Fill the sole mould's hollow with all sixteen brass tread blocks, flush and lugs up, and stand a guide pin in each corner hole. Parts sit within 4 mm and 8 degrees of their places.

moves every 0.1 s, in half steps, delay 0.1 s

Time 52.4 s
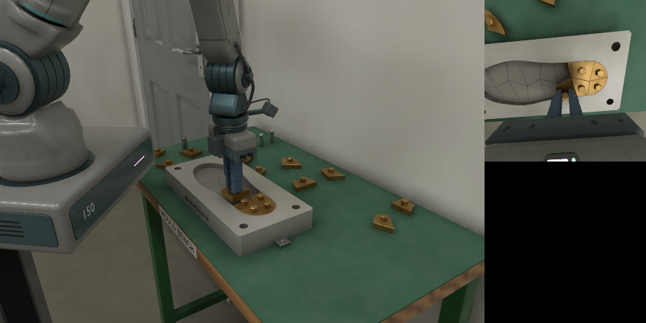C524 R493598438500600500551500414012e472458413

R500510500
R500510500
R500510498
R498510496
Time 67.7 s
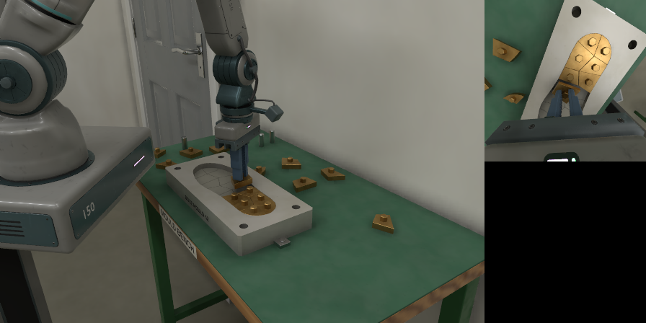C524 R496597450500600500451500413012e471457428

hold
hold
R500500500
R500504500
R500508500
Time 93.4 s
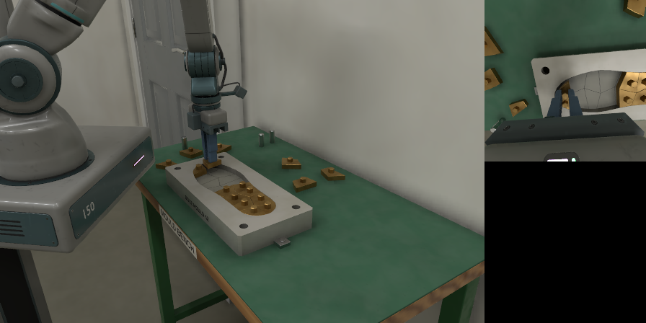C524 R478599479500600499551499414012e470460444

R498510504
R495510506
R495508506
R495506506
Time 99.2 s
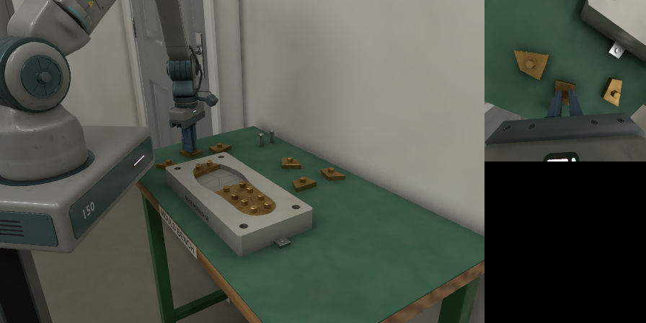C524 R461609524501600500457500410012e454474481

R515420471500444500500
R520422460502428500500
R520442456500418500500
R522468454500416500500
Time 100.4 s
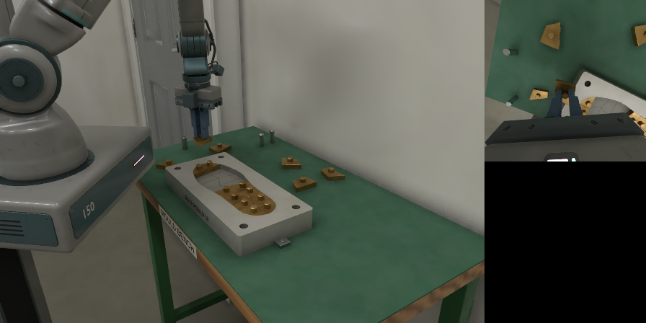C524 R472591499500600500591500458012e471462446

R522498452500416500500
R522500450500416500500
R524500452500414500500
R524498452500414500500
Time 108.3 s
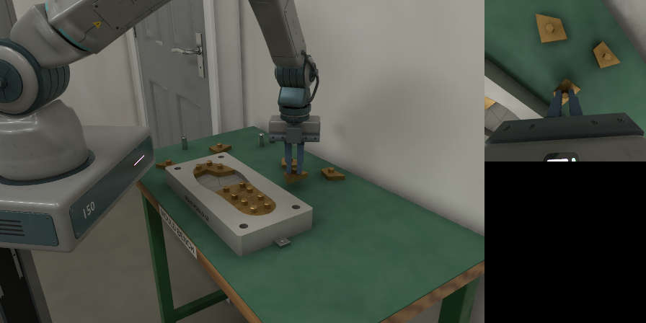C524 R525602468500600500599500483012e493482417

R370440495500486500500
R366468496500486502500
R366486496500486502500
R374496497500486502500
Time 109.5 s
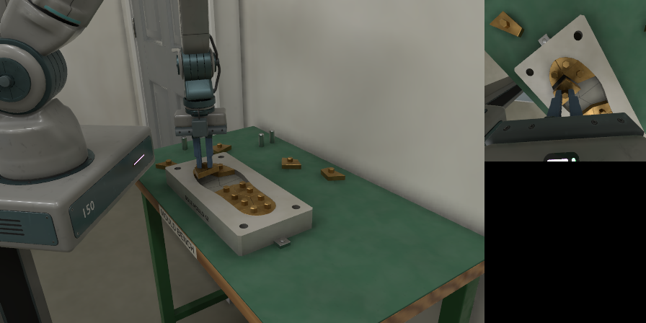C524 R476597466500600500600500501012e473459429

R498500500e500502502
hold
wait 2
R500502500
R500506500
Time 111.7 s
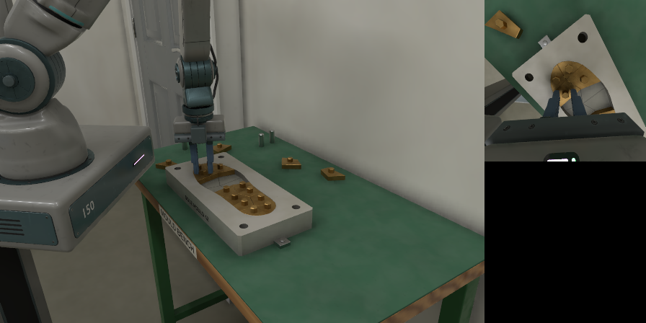C524 R475601468500600500600500500021e475462435

R489470511500502500509
R471478538500504500500
R448490566500508500500
R430498588500510500500
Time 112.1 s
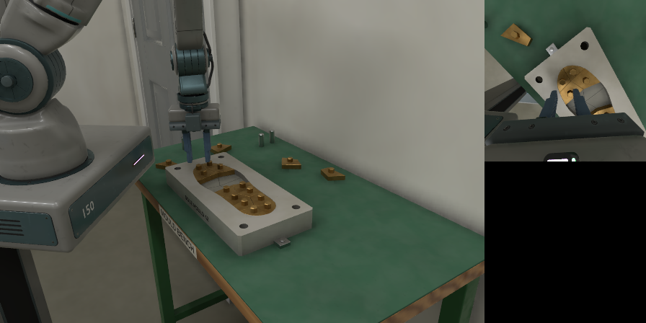C524 R471595473500600500600500498030e472458433

R421500600500510500500
R421500600500510500500
R426502592500510502500
R442512571500508502500
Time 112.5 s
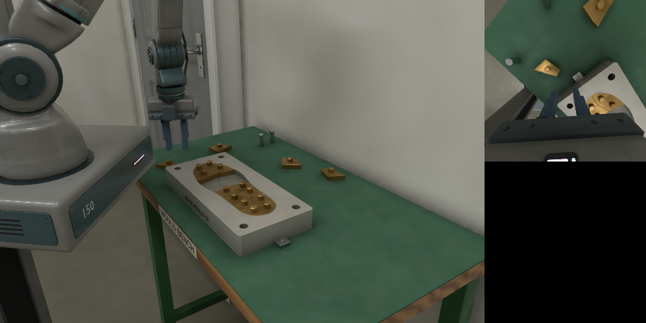C524 R455596493500600500600500491030e466459450

R462524547502506500500
R480534524502504500500
R491536511
R500530504
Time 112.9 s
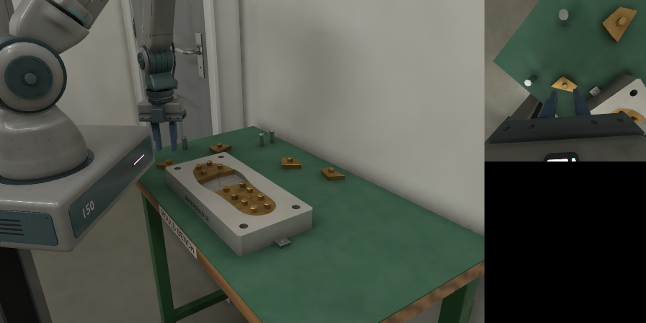C524 R448601502500600500599500487030e463464462

R502518500
hold
R500502498
hold
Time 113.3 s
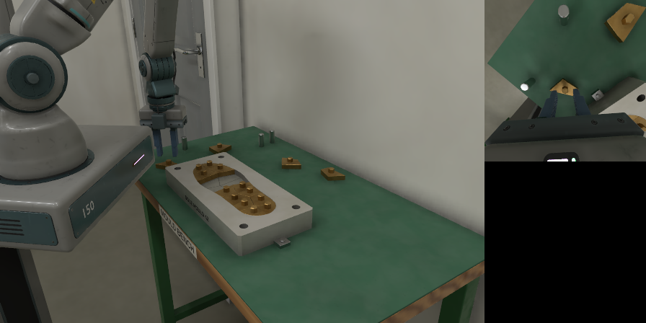C524 R448604502500600500599500487030e463467466

hold
R500506500
R500514500
R500522500
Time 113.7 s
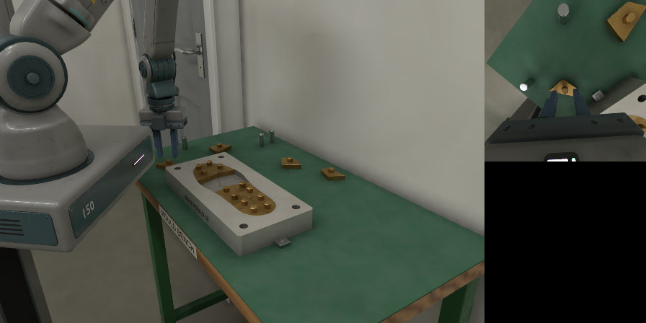C524 R448605502500600500599500487030e463467466

R500524500e505518516
R500518500
R500510500
hold
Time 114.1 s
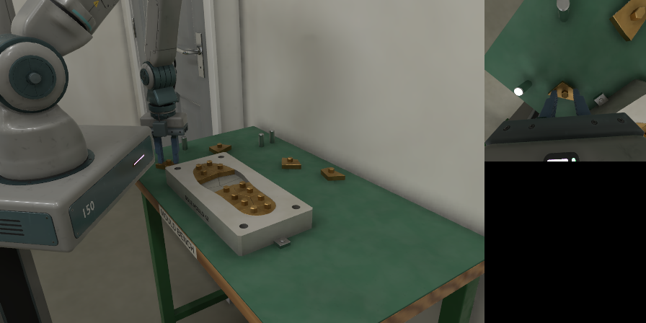C524 R448609502500600500599500487030e464470469

hold
hold
R500500498500498500470
hold
hold
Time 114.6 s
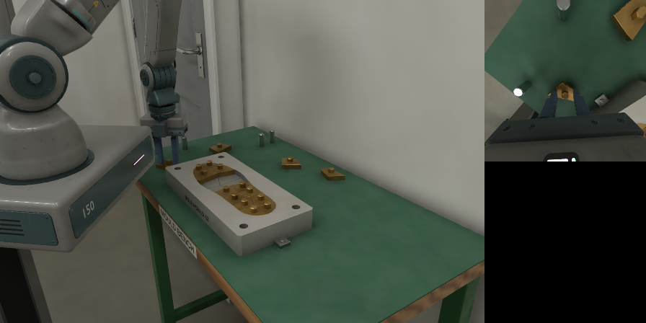C524 R448610502500600500599500488022e464470470

hold
hold
hold
R504486496500508500500
R509470489500516500500
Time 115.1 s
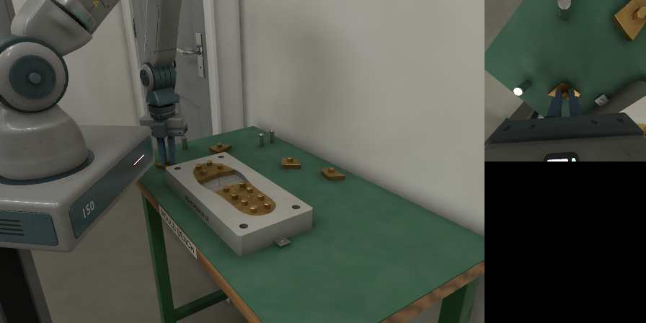C524 R448610502500600500599500488012e464470470

R521442470500538500500
R532420455500560500500
R543422444500578500500
R546442438500586500500
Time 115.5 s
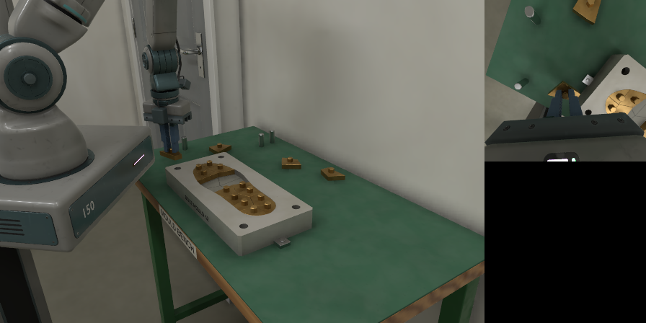C524 R453597496500600501590500457012e462461459

R548470436500588500500
R550488436500588500500
R550498436500588502500
R550498436500590500500
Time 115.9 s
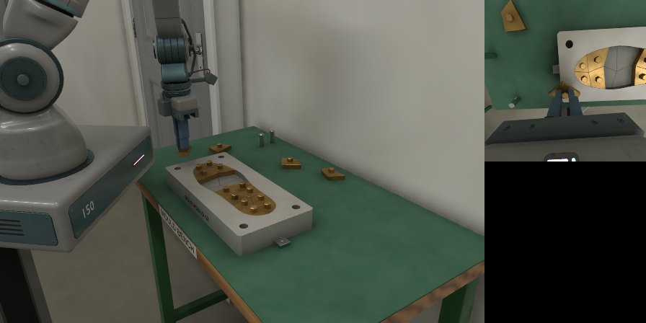C524 R463591482500600501547501412012e458453447

R550500436498588500500
R548498436498586500500
R545498440500582500500e507496468
R541500445500574500500
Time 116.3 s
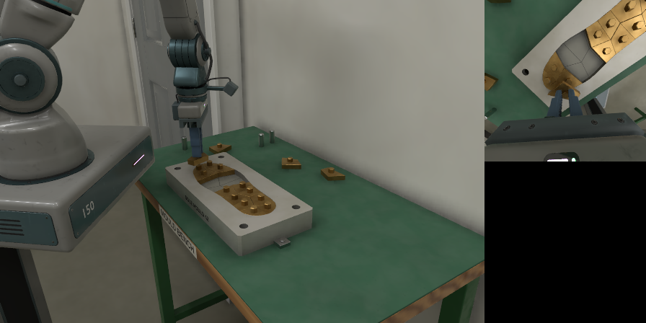C524 R473591469500600500485500401012e458451442

R530510458500554500500
R520518474498536500500
R509526487498518500500
R504526496
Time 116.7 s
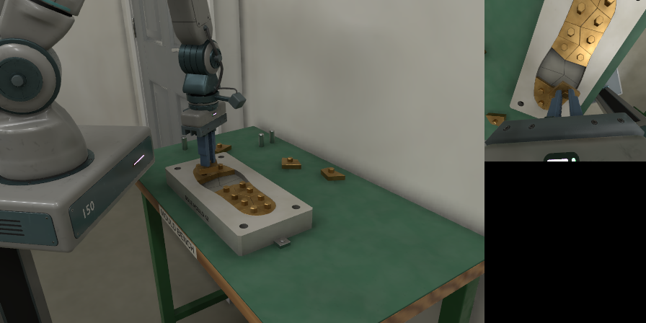C524 R479594461500600500451500413012e461452439

R500520500
R500510500500500498500
hold
hold
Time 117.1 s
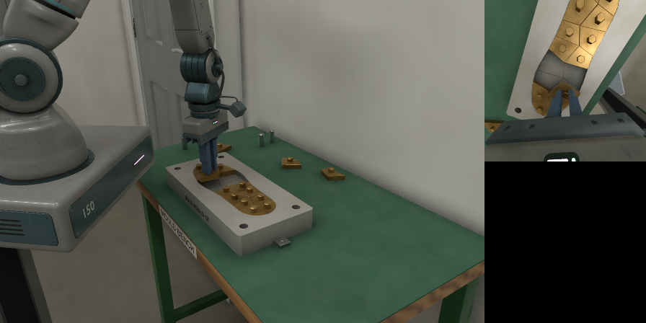C524 R479598461501600500450500413012e463454443

hold
R500500500
R500502500
R500506500502500500500
R500508500
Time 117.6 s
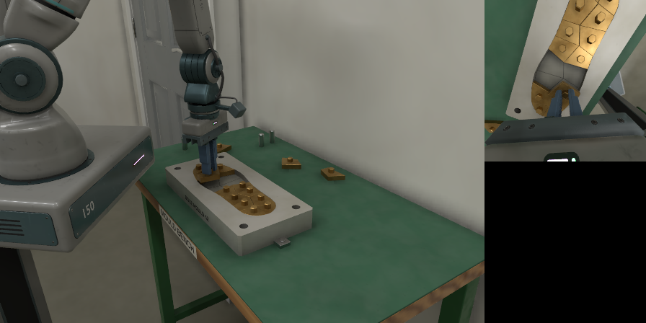C524 R479598461501600500451500413012e463455443

R500510500
R498510500
R498508502
R496508502
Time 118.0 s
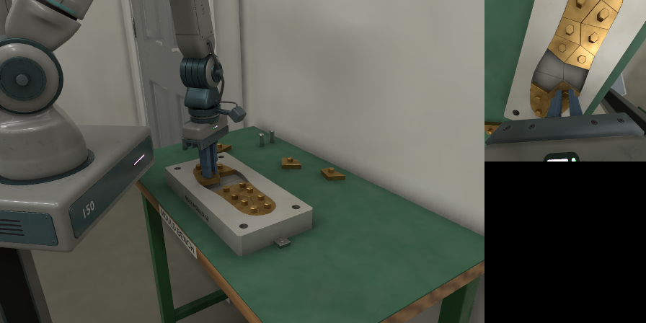C524 R479600461501600500450501413012e464456445

R496508502
R496506500
R498504502
hold
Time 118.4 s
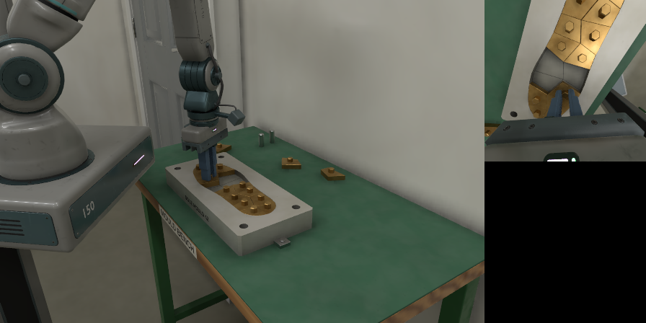C524 R479602461501600500450501413012e465457447

hold
R498502502500500500510
R498502500500500500509
R498498500
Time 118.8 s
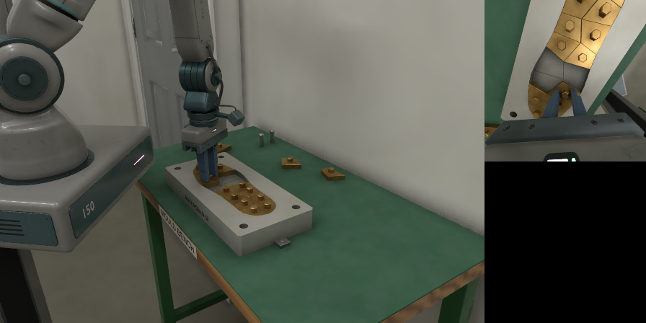C524 R478602462501600500450501413021e465457448

R502484498
R508470501500496500500
R524462504500486500500
R545462510502474500509
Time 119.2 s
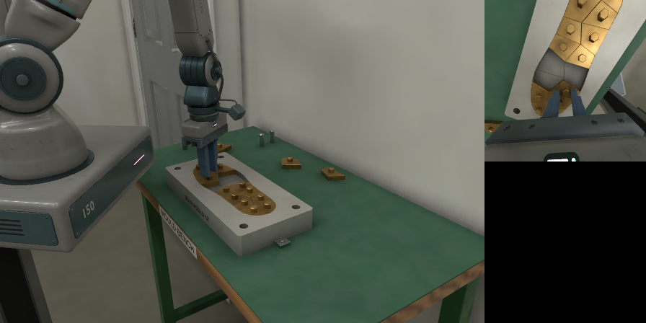C524 R479598462501600500452501412021e463455445

R577476519500458500500
R600490527500444500500
R614500532500434502500e573548448
R620500530500432502500e575556448
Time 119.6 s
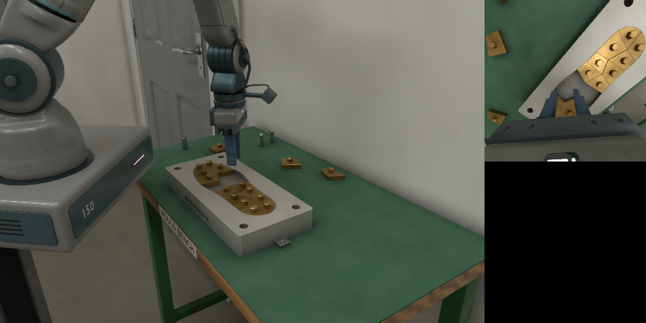C524 R496594466501600500483501401030e469456434

R620500528500432500500e570560458
R620500530500430498500
R620500530500430498500
R620500528500432500500
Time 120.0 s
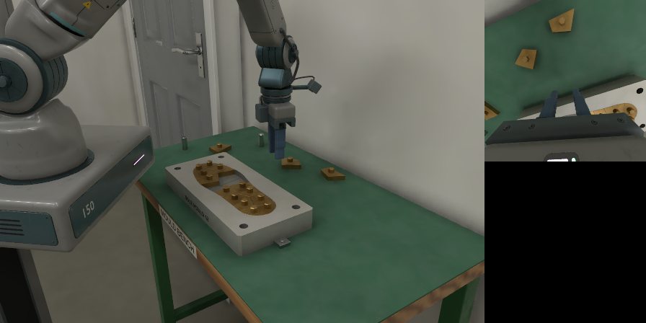C524 R521594472500600500532500405030e484469425

R616500528500434500500
R608502525500438498500
R588502522500448498500
R567506518500460498500
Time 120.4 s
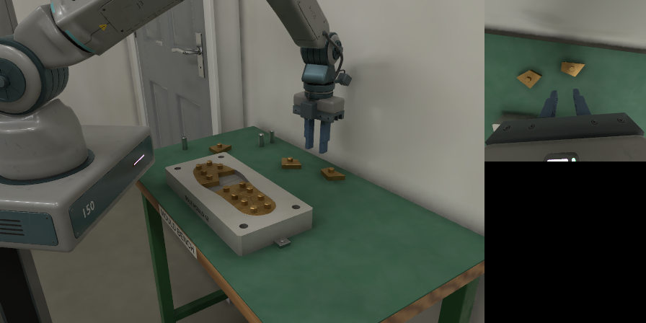C524 R544594477499600500571500429030e495484423

R541520512500476498500
R522536506500488498500
R508542501e512532501
R502538500
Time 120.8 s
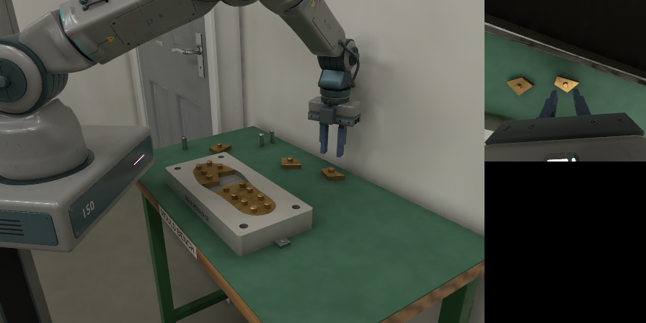C524 R552599479500600499581500441030e499494425

R498526500
R500514500
hold
R500502500
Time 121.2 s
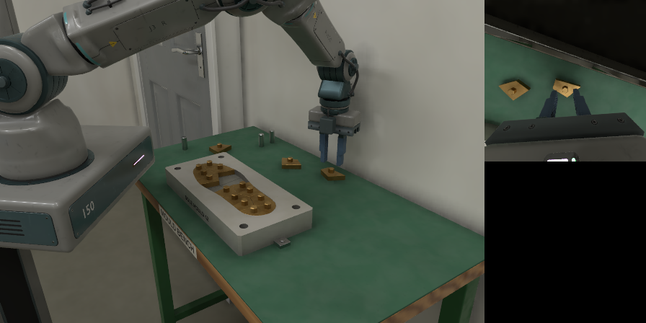C524 R552604479500600499581500441030e501498426

hold
hold
R500506500500498500500
R500514500
R500522500
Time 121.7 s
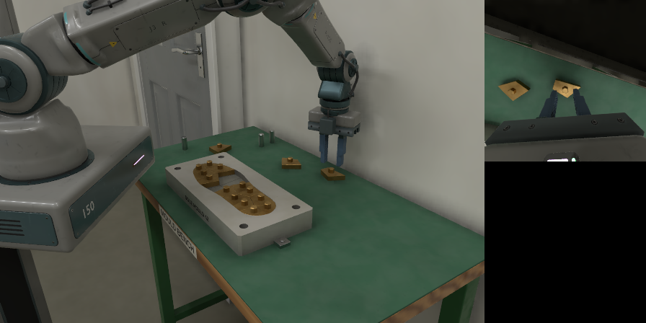C524 R552605479500600499581499442030e501499426

R500524500
R500520500
R500512500
hold
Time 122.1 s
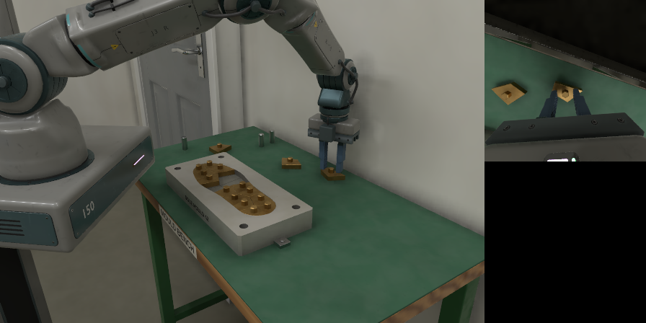C524 R552609479500600499581500442030e502502427

hold
R500500500500500500470
hold
hold
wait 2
